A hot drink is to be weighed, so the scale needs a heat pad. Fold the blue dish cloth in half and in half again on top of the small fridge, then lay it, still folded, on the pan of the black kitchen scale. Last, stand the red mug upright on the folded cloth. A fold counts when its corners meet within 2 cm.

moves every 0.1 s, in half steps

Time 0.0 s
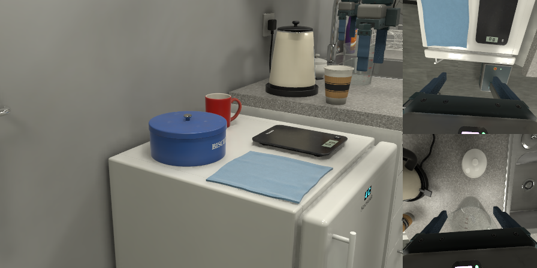C517 R632545690500600500557500582110e702523642 L591538505500600500557500582110e619417448

R504498500 L504496500
L502496499
L495494498501500502500
L480490493502500506500
L462482487505500511500
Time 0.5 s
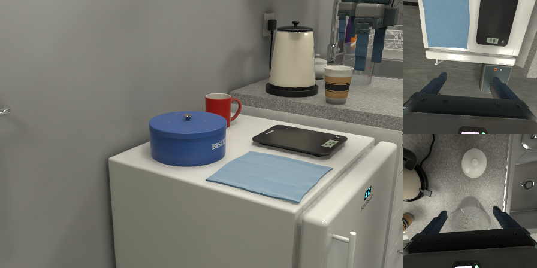C517 R633545690501600500557500582110e702523642 L589538504499600501557500582110e619418448

R502496499 L442476480504502516500
L426470472506502519500
L411464461505500522500
L398458451506498526500
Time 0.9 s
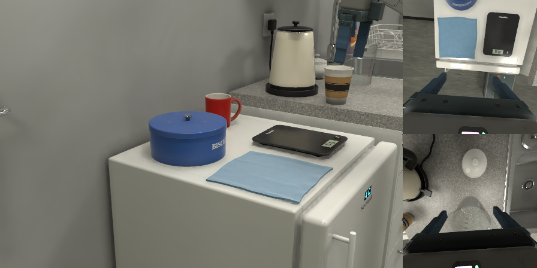C517 R632545690501600500557500582110e702523642 L577534500489599504558503582110e623422439

L391454439505498528500
L386454428506496530500
L385456413504496531500
L386462402501492530500
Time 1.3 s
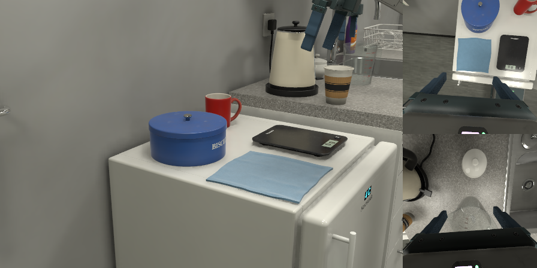C517 R632544690501600500557500582110e702523642 L555526487471595507555510583110e630435426

L393470392501490528500
L402482387499488524500
L414498384499488520500e529628465
L425516386498488516500e524638479
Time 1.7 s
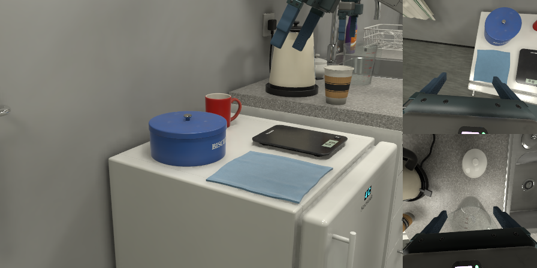C517 R632544690501600500557500582110e702523643 L539523470459591506548516586110e635453418

L440538395498486512500
L452558409499488507500
L463576431500488500500
L473590455500492496500
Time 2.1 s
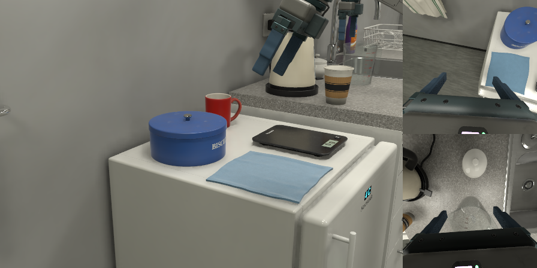C517 R632544690500600500557500582110e702523643 L528534453456590503541517590110e637477418

L482602482500494489500
L488608507501498487500
L493608531502502484500
L497604551504506483500
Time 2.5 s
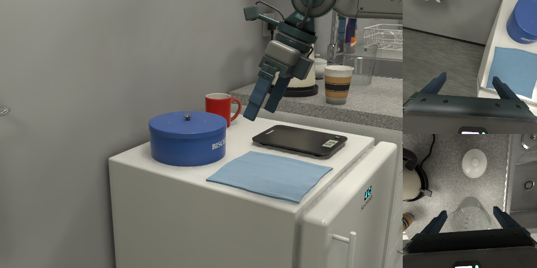C517 R632545690501600500557500582110e702523643 L525553454464593504542513590110e635500430

L500596565504508483500
L503586576504510483500
L505574582504510483500
L508562583504512483500
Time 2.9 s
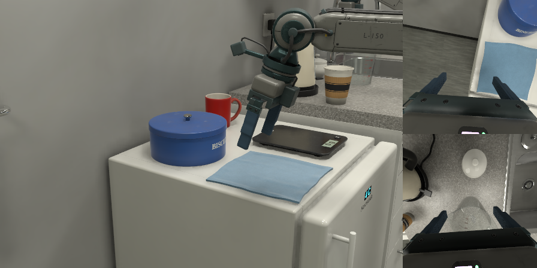C517 R632544690501600500557500582110e702523643 L525568467474596508548505588110e630513446

L509550576503510486500
L510538567502510488500
L509526553501508491500
L507516538502506495500
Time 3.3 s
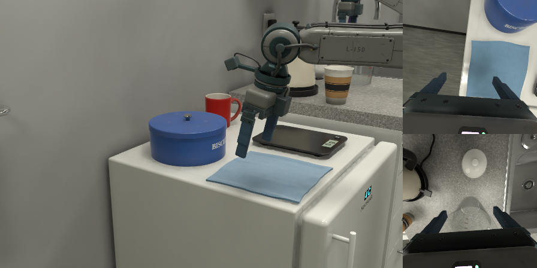C517 R632545690501600500557500582110e702523642 L526575477481598510553501585110e627519458

L505506522501504497500
L504500509
hold
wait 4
L507494501
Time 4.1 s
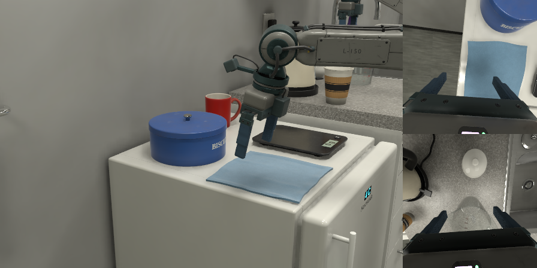C517 R632545690501600500557500582110e702523642 L526576480483598511554500584110e626520460

L507492501
hold
hold
hold
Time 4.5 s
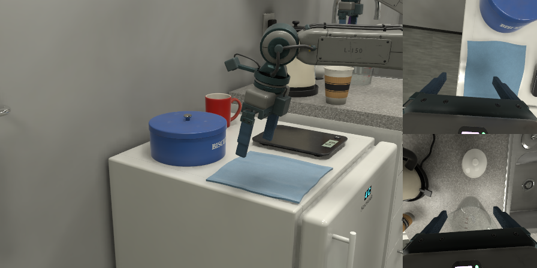C517 R632544690501600500557500582110e702523642 L527576480483598511554500584110e626520460

L499518503500500500460
L493540505500500500460
L488568507500500500460
L484580509
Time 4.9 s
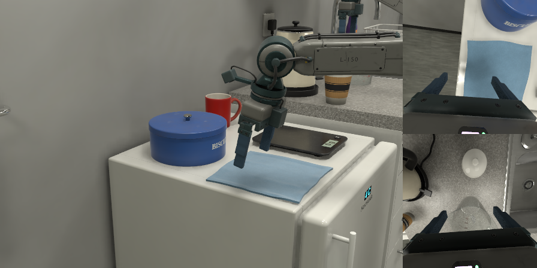C517 R632544690500600500557500582110e702523642 L525582481483598512554500584105e625520464

L486582508500500500460
L492574507501500502460
L498560505499500503460
L503546501499500503479
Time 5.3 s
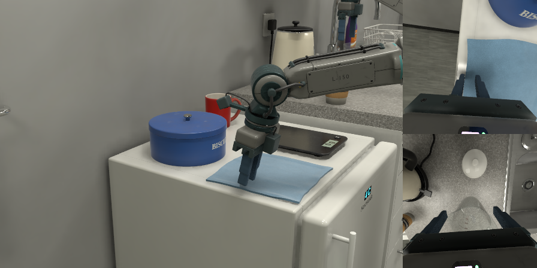C517 R632545690501600500557500582110e702523642 L523597482483598512554499584023e621520473

L504528500
hold
hold
hold
hold
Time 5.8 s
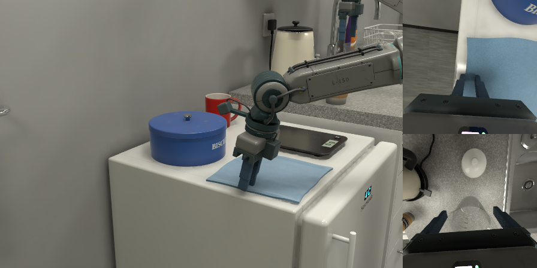C517 R633544690500600500557500582110e702523642 L523599482482598512554500584023e620520475

L504502500499500498493
hold
hold
hold
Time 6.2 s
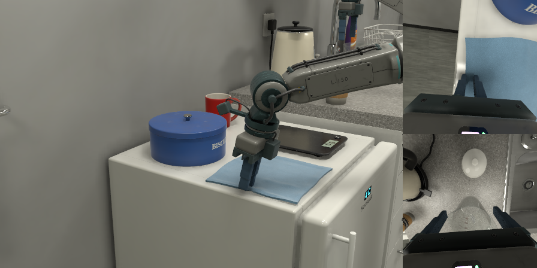C517 R633545690500600500557500582110e702523642 L523599482483598511554500584016e620519476

L504502500500500500493
L505502502
L505504502500500500497
hold
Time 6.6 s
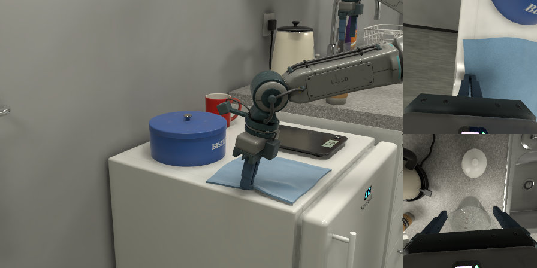C517 R633544690500600500557500582110e702523642 L523599482483598511554500584005e620520476

L508502503
hold
hold
hold
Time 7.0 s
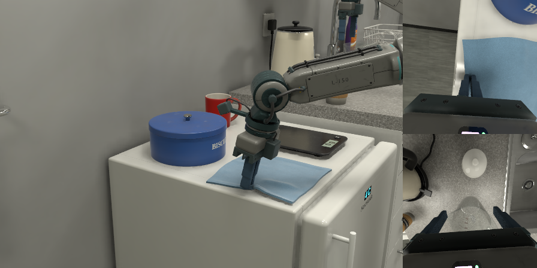C517 R632544690500600500557500582110e702523642 L523599482482598511554500584005e620520475

L510482509
L513462516
L520440528
L525432535
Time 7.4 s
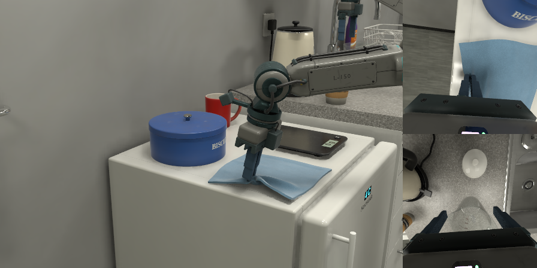C517 R632545690501600500557500582110e702523642 L524595485483598511554500584004e623522472

L535436548
L539446560
L543462569
L545478574
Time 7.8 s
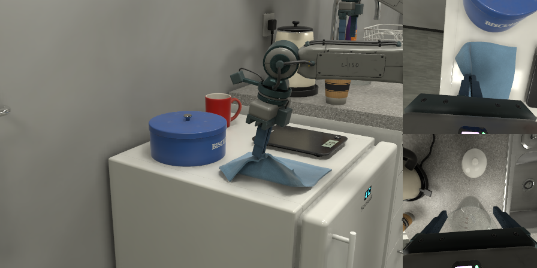C517 R633544690501600500557500582110e702523642 L531585495482598511554500584004e629527468

L548494575
L547504574
L547514572
L543520569
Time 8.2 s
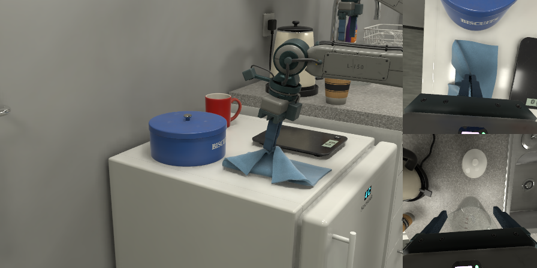C517 R632544690501600500557500582110e702523642 L539587508483598511554500584004e634532470

L540530566
L536534557
L530540546
L525540535
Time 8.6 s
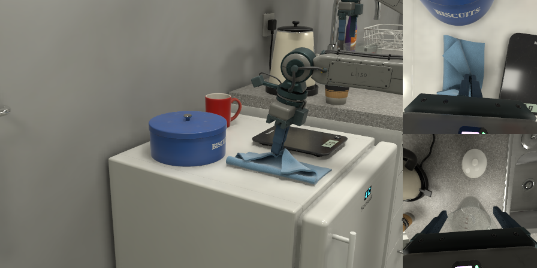C517 R632545690501600500557500582110e702523642 L544593517483598511554500584004e638538476

L515528522
hold
hold
hold
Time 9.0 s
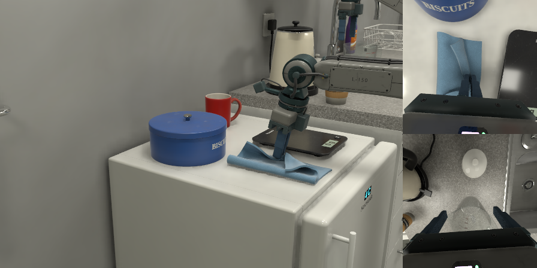C517 R632544690501600500557500582110e702523642 L546596519483598511554500584004e639539478

hold
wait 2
L503496501500500500532
hold
hold
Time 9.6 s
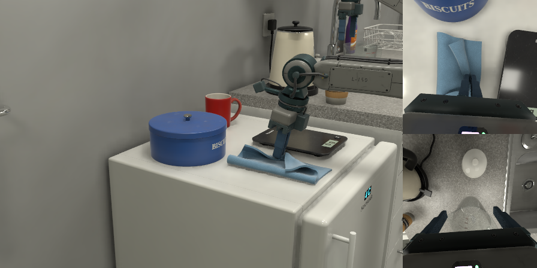C517 R632545690501600500557500582110e702523642 L545596519483598511554500584004e639539478

hold
hold
hold
hold
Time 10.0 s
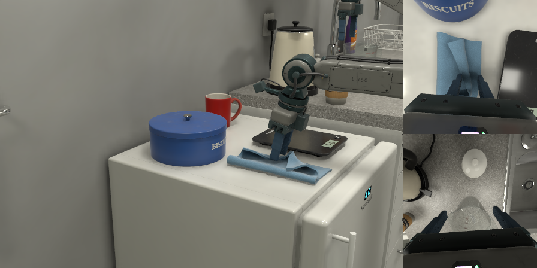C517 R632545690501600500557500582110e702523642 L545596519483598511554500584036e639539478

hold
L505482502
L509458505
L512442504500492500500
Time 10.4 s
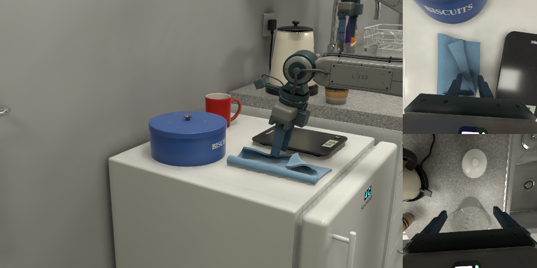C517 R632545690501600500557500582110e702523642 L546593520483598511554500584036e639539478

L517442500501480497500
R504498500 L520454492500466496500
L522470485501460493500
L522484480501458493500
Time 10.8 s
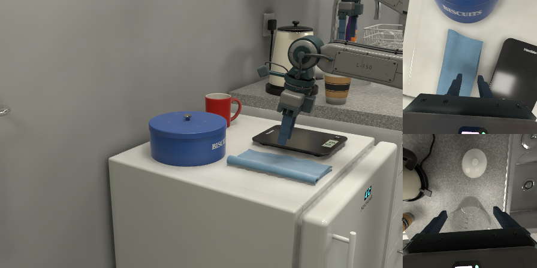C517 R632545690500600500557500582110e702523642 L549586518484598509537498593036e640539475

L521492478501456493500
L520496479501456493500
L520498479501456493500
L520498479501456493500
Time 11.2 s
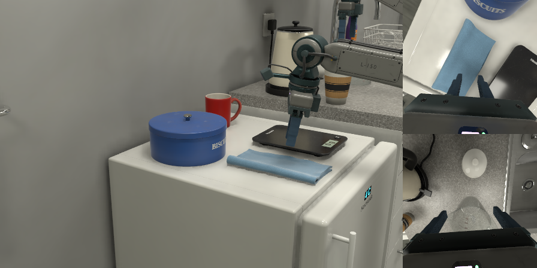C517 R632545690501600500557500582110e702523642 L552585514486599506512496599036e641538471

L521498478500456494500
L521498478500458496500
L520498479500458496500
L520498479502458495500
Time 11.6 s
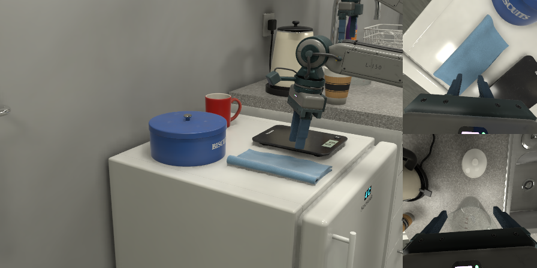C517 R632545690501600500557500582110e702523642 L555586511488599502486496599036e642538468

L520498479501456493500
L521500478501456493500
L520498479501456493500
L520498479501456493500
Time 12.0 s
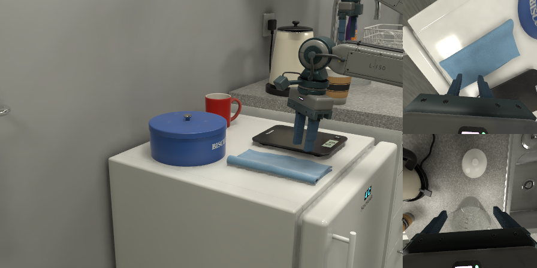C517 R632545690501600500557500582110e702523642 L558586507492600501460496592036e643538465

L521498478501456493500
L521500478501456493500
L521498478502458495500
L520498481502458495500
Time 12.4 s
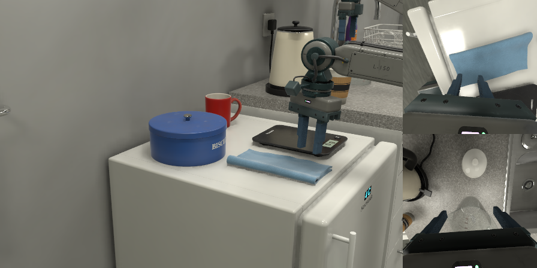C517 R632545690501600500557500582110e702523642 L561586503495600500438497578036e644537462

L520498481501458493500
L520498481500456494500
L520498481500456494500
L517498484500464496500
